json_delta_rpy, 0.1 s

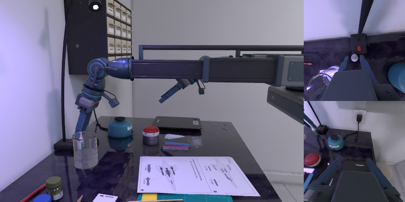R 655 -94 136, 77 0 -64, 0 -100 0, 80. L 908 211 65, 35 -2 -94, -1 -100 2, 35. Camera 559 912 339, 14 -97 -21, -99 -15 1

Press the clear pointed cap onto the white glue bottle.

{"left": {"position": {"x": -0.6, "y": -0.1, "z": 0.0}, "grip": 0.47}}
